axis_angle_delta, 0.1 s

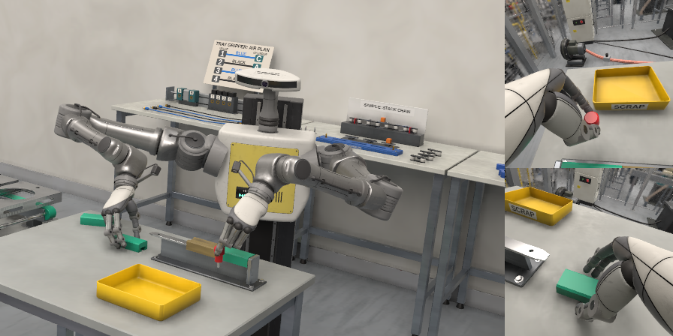R 532 -315 21, 16 35 -92, 91 -41 0, 55, tips 13 15 134, 26 86 136, 7 86 135, -11 43 70. L 740 -39 104, -2 -42 -91, -100 5 0, 10, tips 15 -32 134, 16 -68 135, 7 -49 67, -11 -47 60. Camera 2312 161 693, -97 -9 -24, -11 99 8

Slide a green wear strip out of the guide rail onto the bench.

right position: 0.0 0.1 1.0; gripper: 5.5; thumb: 0.0 0.0 0.0; index: -0.1 0.1 0.0; middle: 0.0 0.0 0.0; ring: 0.0 0.0 0.0
left position: 0.0 0.0 0.0; gripper: 0.0; thumb: -0.1 -2.2 -0.7; index: 0.3 2.0 -0.7; middle: 0.0 0.0 0.0; ring: 0.0 0.0 0.0
